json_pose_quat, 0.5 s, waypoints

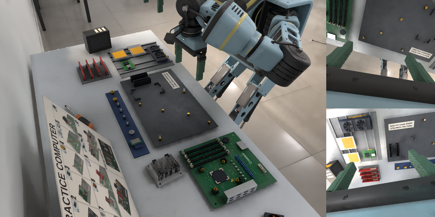R 423 -87 318, 0 0 -100, 0 100 0, 110. L 483 267 239, 0 0 -100, 0 -100 0, 110. Base. Camera 918 887 732, -36 -66 -66, -87 49 -2
{"right": {"position": [0.423, -0.087, 0.318], "rotation": [0.001, 0.001, 1.000, 0.001], "gripper": 0.110}, "left": {"position": [0.483, 0.267, 0.239], "rotation": [0.000, -1.000, -0.001, 0.000], "gripper": 0.110}, "base": [0.000, 0.000, 0.000]}

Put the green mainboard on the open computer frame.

{"left": {"position": [0.484, 0.268, 0.239]}, "base": [0.035, 0.085, -0.039]}
